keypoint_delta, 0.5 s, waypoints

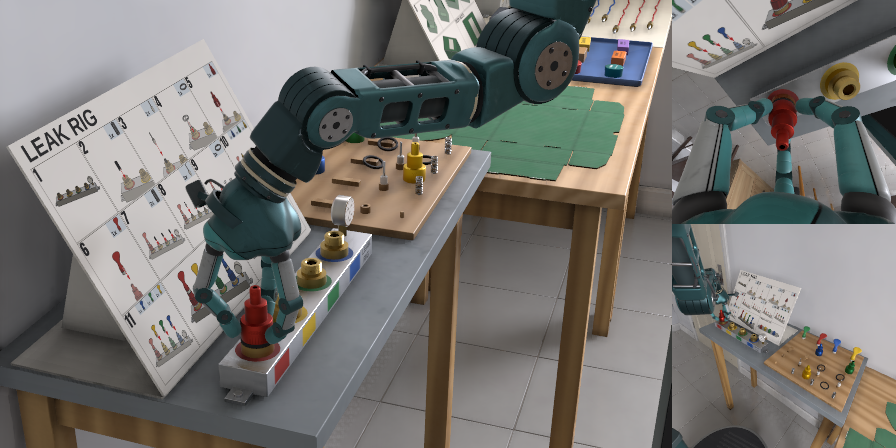R -87 551 916, 0 100 0, 96 0 26, 34, tips 0 -25 153, 22 13 153, -22 13 153. Base. Camera 605, 0 43 90, 100 0 0

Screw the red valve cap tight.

R500500500520500506480500495t500520492i478487489m522487488 B500500500
